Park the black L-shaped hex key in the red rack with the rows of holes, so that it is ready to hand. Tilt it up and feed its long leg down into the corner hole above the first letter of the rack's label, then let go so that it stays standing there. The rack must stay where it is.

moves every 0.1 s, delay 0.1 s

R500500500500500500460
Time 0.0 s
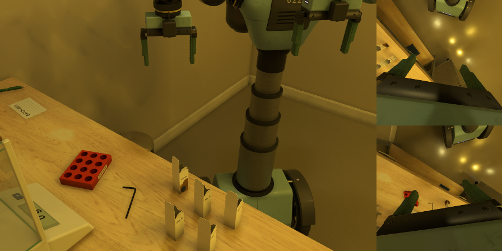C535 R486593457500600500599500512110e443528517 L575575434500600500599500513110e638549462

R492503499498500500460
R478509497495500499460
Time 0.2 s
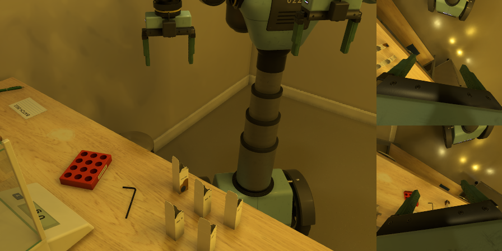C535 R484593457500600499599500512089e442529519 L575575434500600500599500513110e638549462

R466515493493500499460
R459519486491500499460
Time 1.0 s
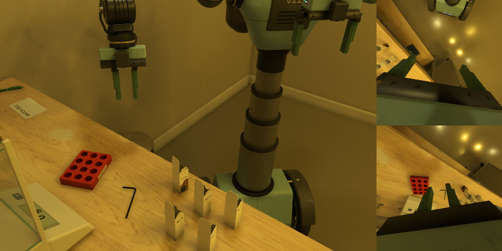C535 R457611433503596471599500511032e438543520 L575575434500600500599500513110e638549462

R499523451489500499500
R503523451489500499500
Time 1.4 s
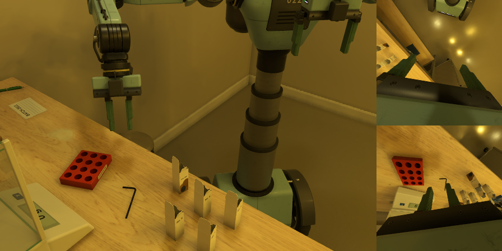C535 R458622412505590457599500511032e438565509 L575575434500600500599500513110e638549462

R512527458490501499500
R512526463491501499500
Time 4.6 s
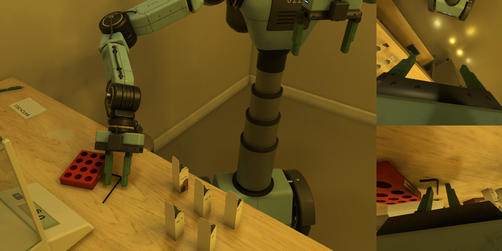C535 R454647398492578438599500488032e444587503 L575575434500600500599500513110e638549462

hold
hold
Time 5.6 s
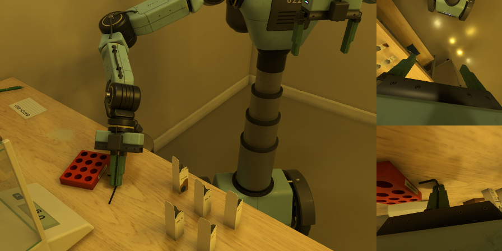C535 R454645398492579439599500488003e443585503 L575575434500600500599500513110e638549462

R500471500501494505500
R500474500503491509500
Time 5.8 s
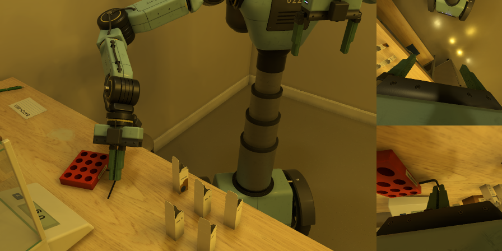C535 R454639398492579439600503491003e442582503 L575575434500600500599500513110e638549462

R500481500504489512500
R499486499504487513500
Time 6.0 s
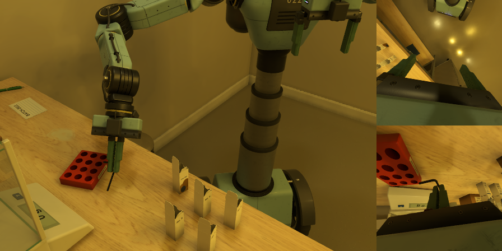C535 R454634398491580440599510498003e442580503 L575575434500600500599500513110e638549462

R498488499503487513500
R498489500503487513500
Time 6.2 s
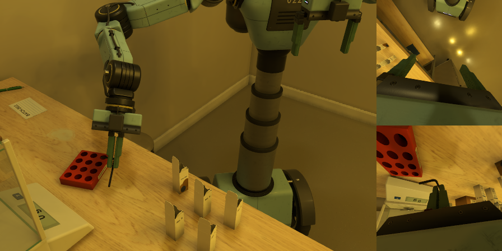C535 R454631398489580442598520509003e442579502 L575575434500600500599500513110e638549462

R498491500504487513500
R498492500504487512500
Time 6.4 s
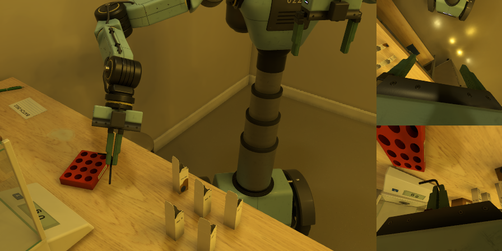C535 R453629398486580442594530519003e442578501 L575575434500600500599500513110e638549462

R498493500504487512500
R498492500504487513500
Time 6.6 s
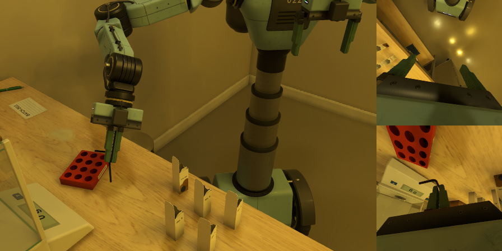C535 R453627398485581443588537529003e442578501 L575575434500600500599500513110e638549462

R498493500503487513500
R497494500503487512500
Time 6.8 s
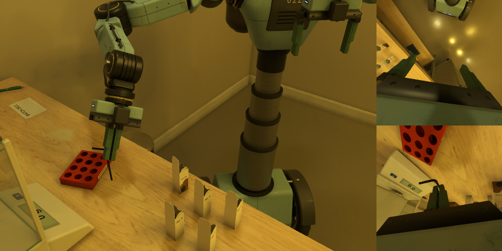C535 R452626398482581444580545539003e442577501 L575575434500600500599500513110e638549462

R496495500504487512500
R496495501504487513500
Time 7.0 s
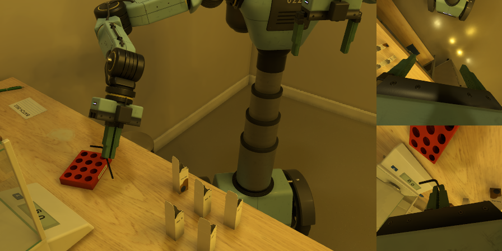C535 R452624398480581444571551548003e442577500 L575575434500600500599500513110e638549462

R496496501504488513500
R496496501503488513500
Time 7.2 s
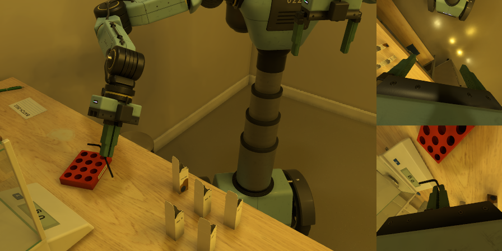C535 R451623398478580445561556557003e442576500 L575575434500600500599500513110e638549462

R496497501503487513500
R496497501504487512500
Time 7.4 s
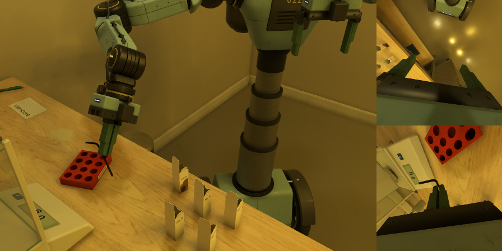C535 R450623398475579444549560563003e442576500 L575575434500600500599500513110e638549462

R496497501504487512500
R495498501504487513500
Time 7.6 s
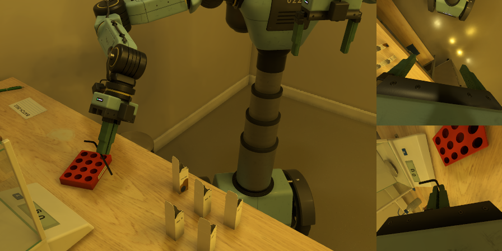C535 R449622398473579444537562570003e441575501 L575575434500600500599500513110e638549462

R496499501504487513500
R495499500503487513500
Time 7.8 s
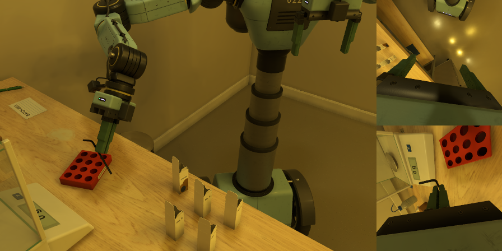C535 R448622399471577444523563575003e441575501 L575575434500600500599500513110e638549462

R495499500503487512500
R495499501504487512500
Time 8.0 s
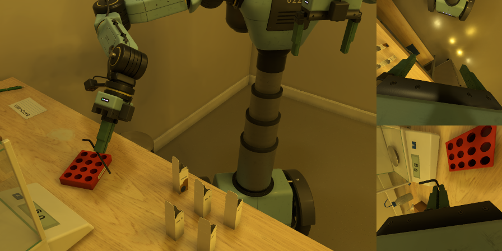C535 R447622399469576443509562578003e441574501 L575575434500600500599500513110e638549462

R495499501504487513500
R495500501503487513500
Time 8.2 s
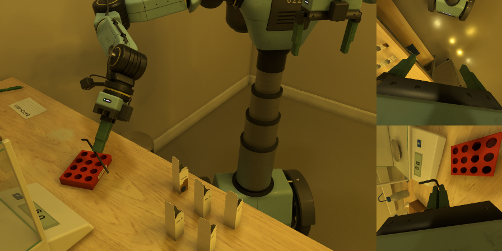C535 R446621399468575442495560580003e441573502 L575575434500600500599500513110e638549462

R495500501503487513500
R495500501504487512500
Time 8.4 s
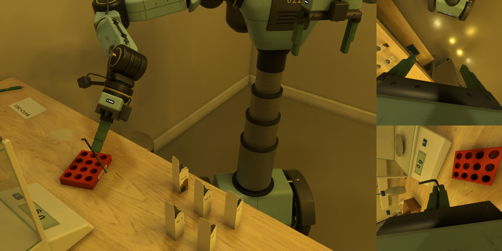C535 R444621399467573440481557580003e440572503 L575575434500600500599500513110e638549462

R495501501504487512500
R496502501504487513500
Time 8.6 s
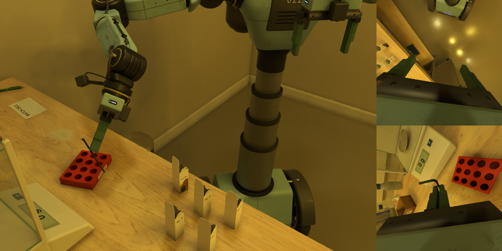C535 R443621399466572439468552579003e440571504 L575575434500600500599500513110e638549462

R496502501504487513500
R495502501503487513500
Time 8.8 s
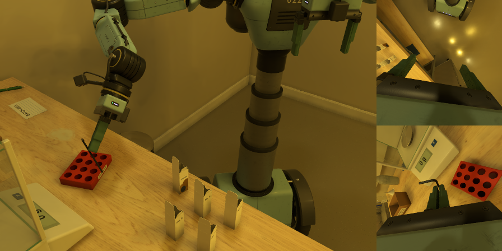C535 R442622400465570438455545577003e440571504 L575575434500600500599500513110e638549462

R495502501503487512500
R496502501504487512500
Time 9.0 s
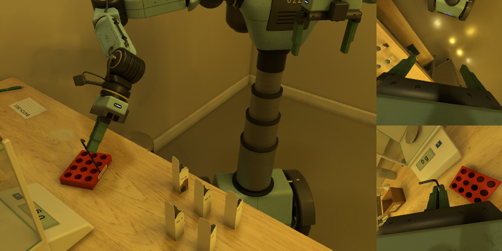C535 R441622400464568436443538573003e439570505 L575575434500600500599500513110e638549462

R496502501504487513500
R496503501503487513500
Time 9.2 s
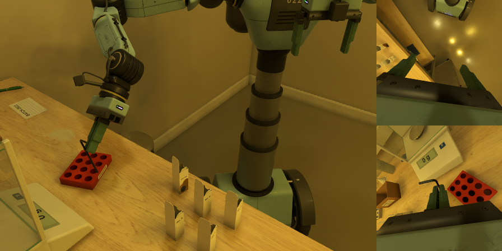C535 R440623400465567434432530567003e439569506 L575575434500600500599500513110e638549462

R496504501503487512500
R497503501504488512500
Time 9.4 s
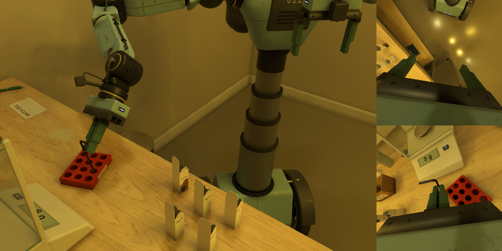C535 R439624400465565432423521561003e438568507 L575575434500600500599500513110e638549462

R497503501504488512500
R498503501503489510500
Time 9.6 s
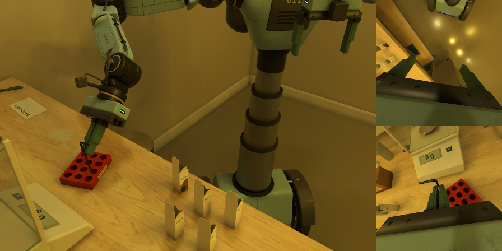C535 R439624400465564431416512554003e438568507 L575575434500600500599500513110e638549462

R498504501502492508500
R499506500501495506500
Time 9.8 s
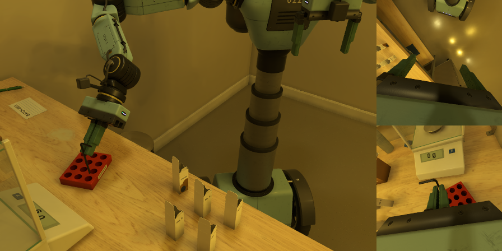C535 R438625401466563430412505547003e438567508 L575575434500600500599500513110e638549462

R499507500501497503500
R500505500500498501500
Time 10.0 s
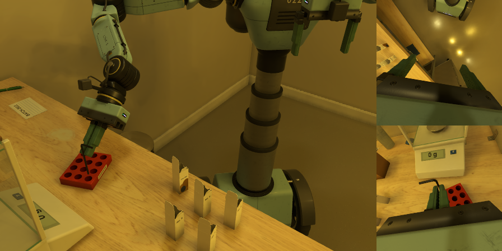C535 R438626401466562429410501544003e438568508 L575575434500600500599500513110e638549462

hold
hold
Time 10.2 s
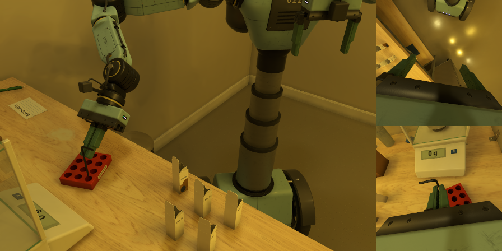C535 R438627401467562429410500543003e438568508 L575575434500600500599500513110e638549462

hold
R499503500
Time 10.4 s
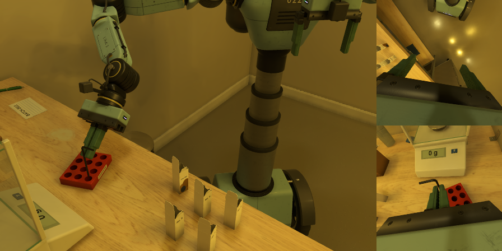C535 R438627401467562429410501543003e438568508 L575575434500600500599500513110e638549462

R500506500501500500500
R501508500
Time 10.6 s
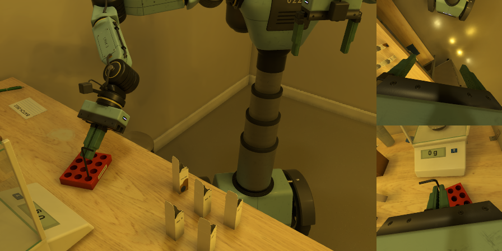C535 R438629401467562429410500543003e438569507 L575575434500600500599500513110e638549462

R501508499
R502508499
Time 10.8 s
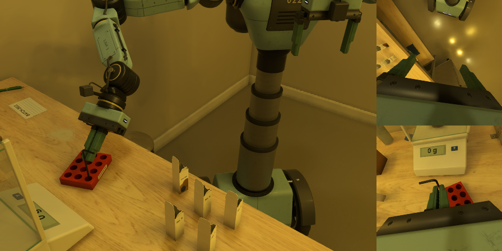C535 R438630401467562429410500543003e439570507 L575575434500600500599500513110e638549462

R503507500
R503506500
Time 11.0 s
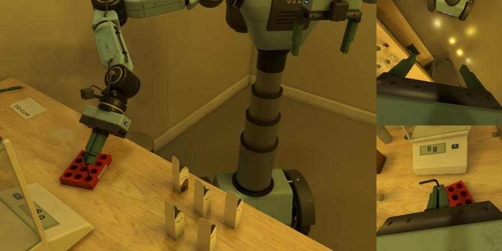C535 R439632400467562429410500543003e439571507 L575575434500600500599500513110e638549462

R503504499
R501504499
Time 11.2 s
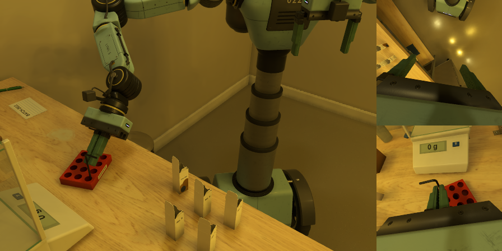C535 R439633400467562429410500543003e439571506 L575575434500600500599500513110e638549462

R501504500
hold
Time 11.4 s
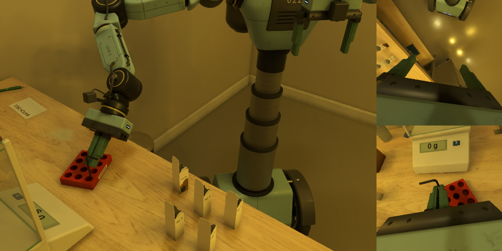C535 R439634400466562429410500543003e439572506 L575575434500600500599500513110e638549462

hold
R500501500500500500514
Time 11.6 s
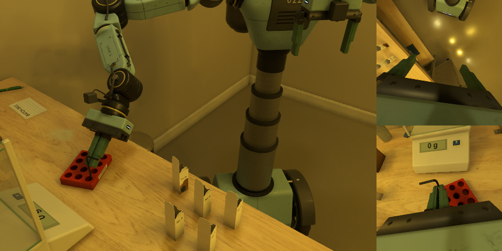C535 R440634400466562429410500543003e439572506 L575575434500600500599500513110e638549462

R500501500500500500511
hold
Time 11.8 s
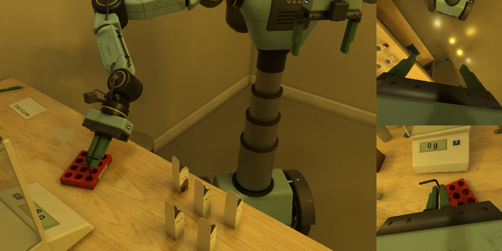C535 R440634400466562429410500543014e439572506 L575575434500600500599500513110e638549462

hold
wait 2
R501497503500500500540
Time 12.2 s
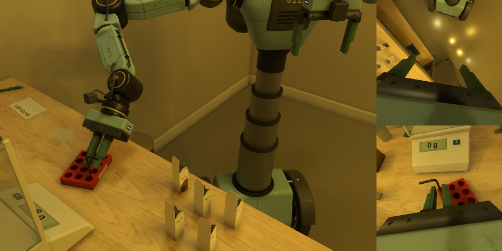C535 R440634400466562429410500543014e439572506 L575575434500600500599500513110e638549462

R503493507500500500540
R505487511500500500540
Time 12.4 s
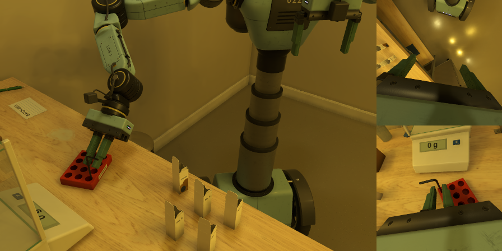C535 R440633401466562429410500543030e439570507 L575575434500600500599500513110e638549462

R507482513500500500540
R507476516500500500540
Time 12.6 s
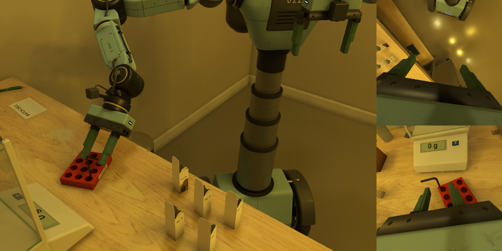C535 R441630404466562429410500543059e438566509 L575575434500600500599500513110e638549462

R507471518500500500540
R508469516500500500530
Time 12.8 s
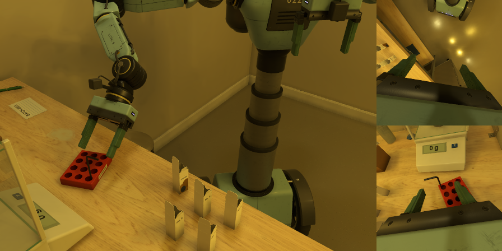C535 R443624408466562429410500543087e437560512 L575575434500600500599500513110e638549462

R508471514
R507476511
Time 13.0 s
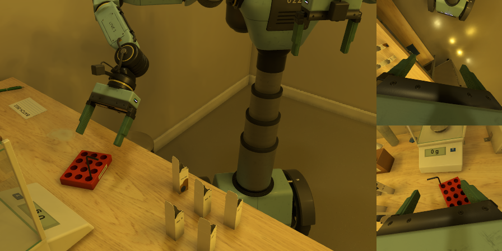C535 R445617411466562429410500543110e437555515 L575575434500600500599500513110e638549462

R505480508
R502489504
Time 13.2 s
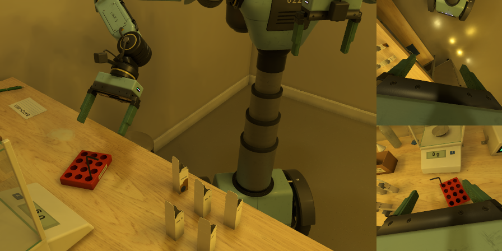C535 R446612413466562429410500543110e437551517 L575575434500600500599500513110e638549462

hold
hold
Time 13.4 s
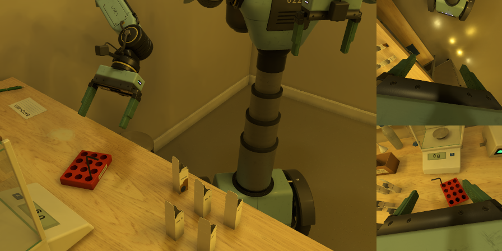C535 R447610414466562429410500543110e437551517 L575575434500600500599500513110e638549462

R500500500
hold
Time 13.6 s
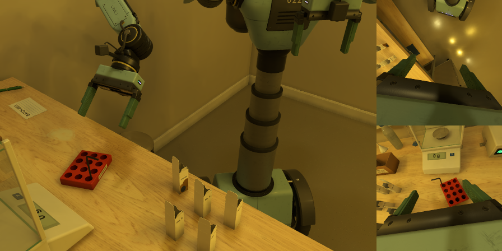C535 R446610414466562429410500543110e437551517 L575575434500600500599500513110e638549462

hold
hold
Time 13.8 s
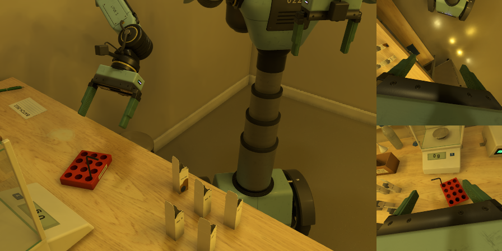C535 R447610414466562429410500543110e437551517 L575575434500600500599500513110e638549462

hold
hold
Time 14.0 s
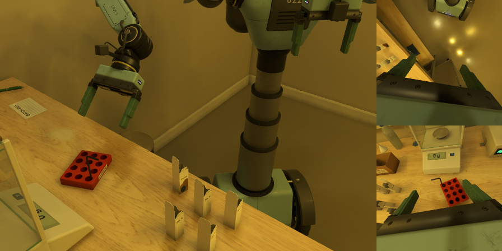C535 R446610414466562429410500543110e437551517 L575575434500600500599500513110e638549462

hold
hold
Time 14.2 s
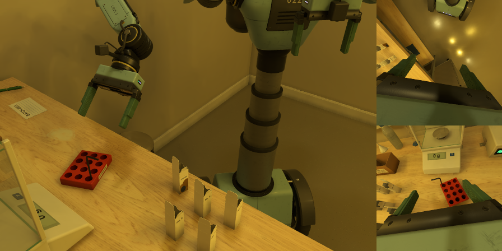C535 R446610414466562429410500543110e437551517 L575575434500600500599500513110e638549462

done
